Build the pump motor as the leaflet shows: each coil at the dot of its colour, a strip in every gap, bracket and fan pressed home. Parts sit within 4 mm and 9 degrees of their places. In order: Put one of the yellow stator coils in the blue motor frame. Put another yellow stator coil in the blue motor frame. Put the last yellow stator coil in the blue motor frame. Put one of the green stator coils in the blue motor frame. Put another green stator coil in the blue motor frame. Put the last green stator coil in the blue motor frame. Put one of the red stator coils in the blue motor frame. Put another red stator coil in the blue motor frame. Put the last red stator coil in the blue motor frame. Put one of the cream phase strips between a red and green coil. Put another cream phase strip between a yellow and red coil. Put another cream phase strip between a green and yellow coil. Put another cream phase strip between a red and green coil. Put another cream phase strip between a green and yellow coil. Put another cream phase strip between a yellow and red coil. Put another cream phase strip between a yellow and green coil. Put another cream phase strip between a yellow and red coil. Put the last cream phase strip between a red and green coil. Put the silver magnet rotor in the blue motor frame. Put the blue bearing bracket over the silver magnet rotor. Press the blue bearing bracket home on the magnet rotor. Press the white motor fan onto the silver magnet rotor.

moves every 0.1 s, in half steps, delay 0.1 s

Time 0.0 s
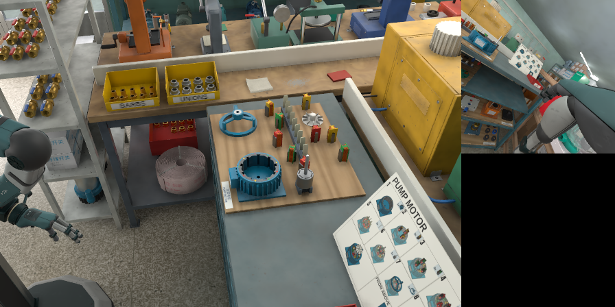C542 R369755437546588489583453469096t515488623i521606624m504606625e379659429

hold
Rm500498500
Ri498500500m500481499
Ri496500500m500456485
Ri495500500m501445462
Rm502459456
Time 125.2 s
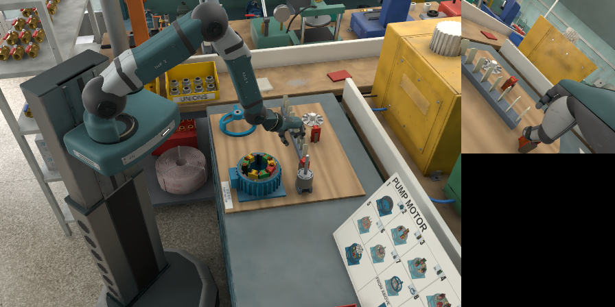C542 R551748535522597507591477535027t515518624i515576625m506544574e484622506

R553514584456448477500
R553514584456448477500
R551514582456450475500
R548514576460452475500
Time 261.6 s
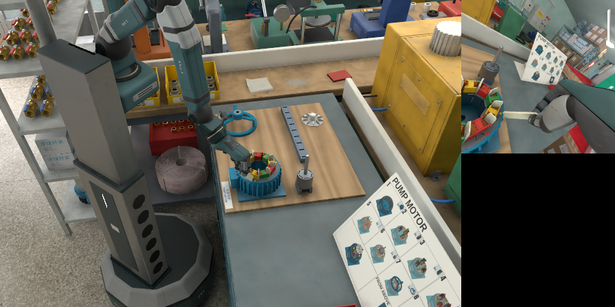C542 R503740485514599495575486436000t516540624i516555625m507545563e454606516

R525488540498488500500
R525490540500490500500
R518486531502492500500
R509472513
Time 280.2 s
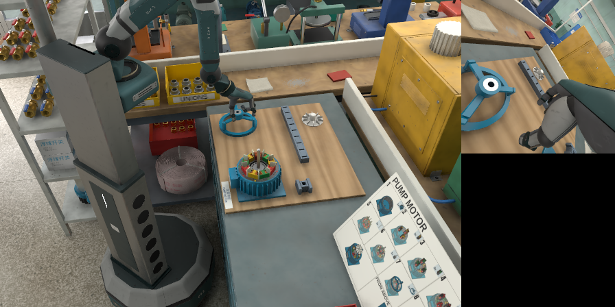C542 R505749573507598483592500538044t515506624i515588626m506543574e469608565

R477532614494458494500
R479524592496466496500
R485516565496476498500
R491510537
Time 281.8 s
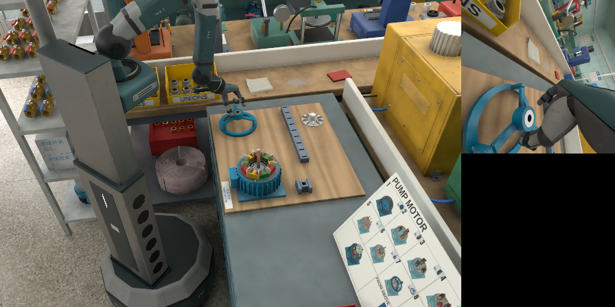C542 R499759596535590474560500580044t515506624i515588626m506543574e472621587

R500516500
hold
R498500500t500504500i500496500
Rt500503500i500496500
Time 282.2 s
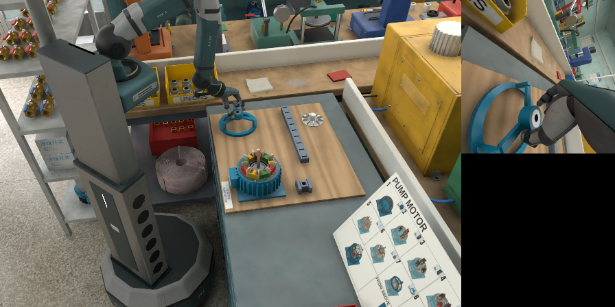C542 R499762596535590474560500580036t515513624i515584626m506543574e474626588

Rt500503500i500496500
Rt500503500i500495500
Rt500498500i500495500
Rt500498500i500495500
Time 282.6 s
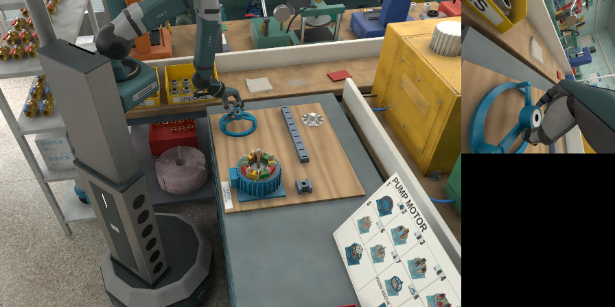C542 R499763596535590474560500580031t515515624i515578626m506543574e474626588

Ri500494500
Ri500494500
Ri500494500
Rt500503500i500497499
Rt501509499i501492498m500500498
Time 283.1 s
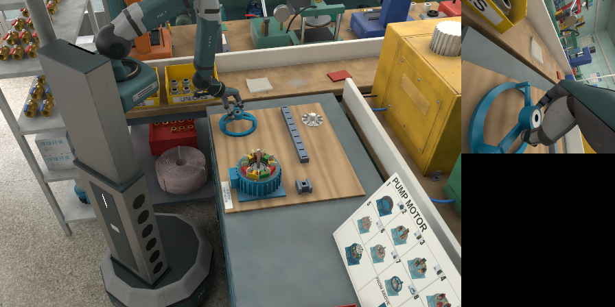C542 R499763596535590474560500580029t515514624i515572626m506543574e474626588

Rt501515498i502486496m500500497
Rt501519497i502481495m500500497
R502498500504508506500m500500497
R504498500511520515500t501519497i502481495m500500497
R506496498520532521500m500500497
R506496496524540522500t503519497m500500497
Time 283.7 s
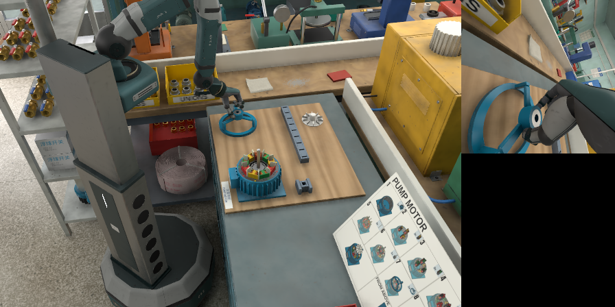C542 R499763596529593475565500576027t514515624i515570625m506544570e473625587

R508498495528546524500
R508498493532552522500m500500497
R505498492533554517500
R503498492533554515500t505519497i502483496m500500497
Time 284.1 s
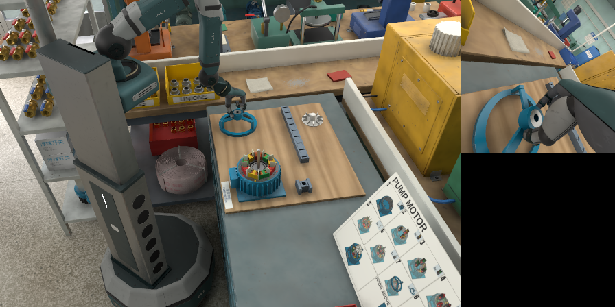C542 R500763596507599489586500550026t512515624i515570625m506544567e473622584

R501500490535552511500
R501500490535550507500
R499500490533546505500t506519497m500501499
R499502492530540502500
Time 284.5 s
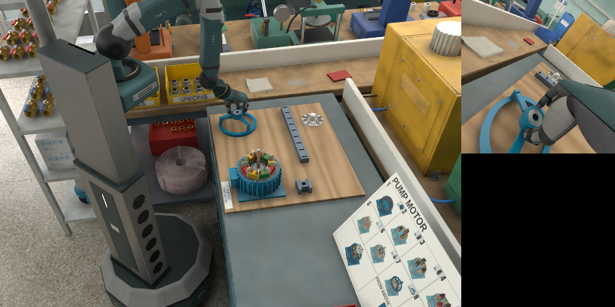C542 R500762595498599514599500514026t512516624i515570625m506544564e475623581

R500502494522528500500
R500500496
Rt503510499i501491498
Rt499500500i500499500
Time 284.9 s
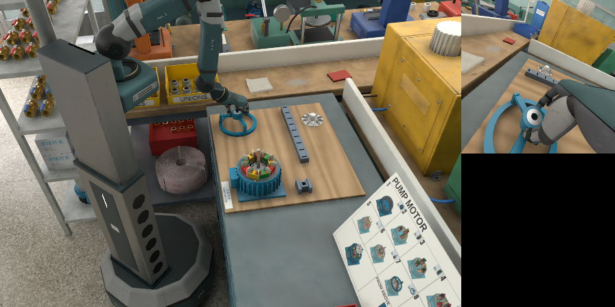C542 R500762595502596529600500493027t514516624i516570625m506545563e476625580

Rt499498500i500502500
Rt499496500i500504500
Rt500494500i500510500m500499503
Rt501495500i500510500m500500506
Rt502500500i500506500m500500506
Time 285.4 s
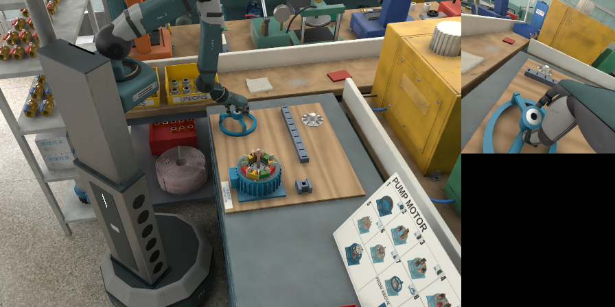C542 R500762595502596529600500493033t513511624i515575625m506544564e476625580

Rm500500506
Rt501503500m500499505
Rm500499504
hold
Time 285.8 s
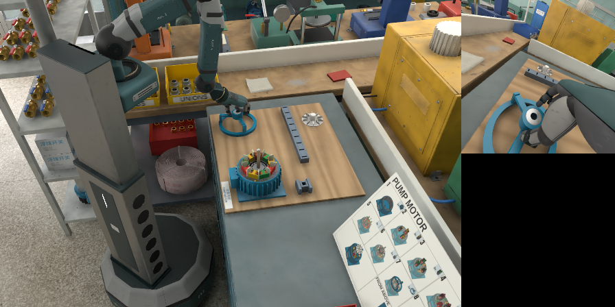C542 R500762595502596529600500493036t515511624i515582625m506544572e476625580

hold
R500500504484478499500
R500500506466456499500
R501498508459446495500
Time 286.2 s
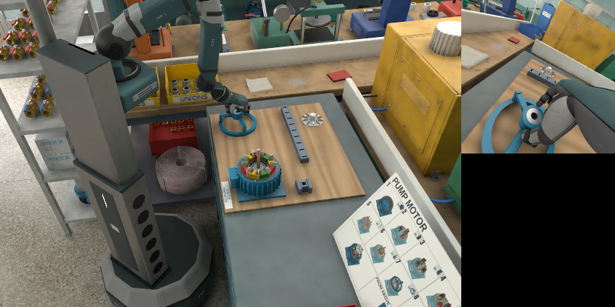C542 R500763595499598521600500504035t515512624i515582625m506543574e476625580

R499498508463448493500t500505500i500495500
R498500504477468494500
Ri500495500
Rt500499500i500495500
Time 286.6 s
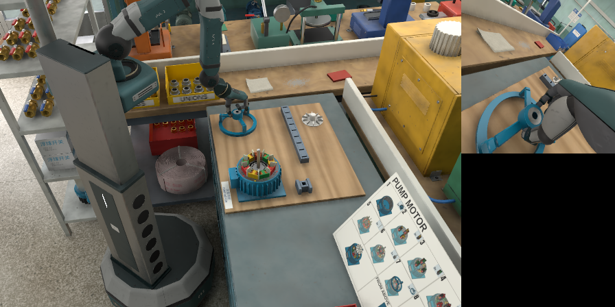C542 R500763595500600500594500533030t515515624i515578625m506543574e474622582

Ri500495500
Ri500495500
R500500502500500500500i500498500
Rt501517497i502484496m500500499
Rt502534491i504469489m500500497
Rt504546483i506458480
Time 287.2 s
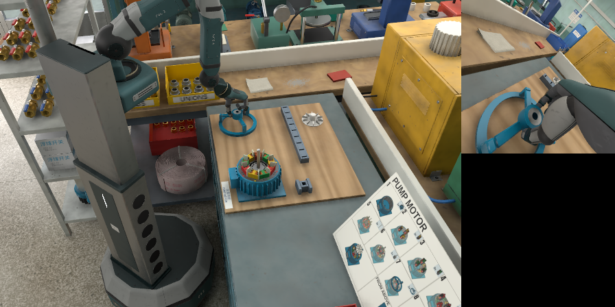C542 R500763595500600500594499533027t515516624i516572625m506543573e474622582

Rt504544484m500500497
R500498500t505545483i507457480m500500497
Ri506457479m500500497
Rm500500497
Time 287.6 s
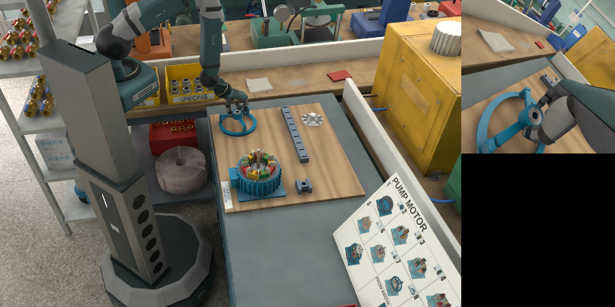C542 R500763595500600500594500533024t516518624i516571625m506543570e474622582

hold
R500494500m500500497
R500472500
R500444500
